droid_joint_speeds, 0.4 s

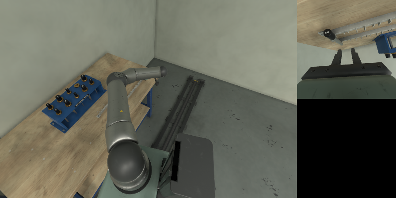R joints 58 93 -67 73 -43 -95 -113, 202 -675 88, 80 -26 -55, 38 92 12, 30. Torso joints 585. Base. Camera -50 78 828, 14 -58 -80, -97 -24 0

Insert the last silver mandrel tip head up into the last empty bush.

[0.43, 0.21, 0.02, -0.62, 0.12, -0.02, -0.30, 0.72, 0.000, 0.000, 0.000, 0.000]
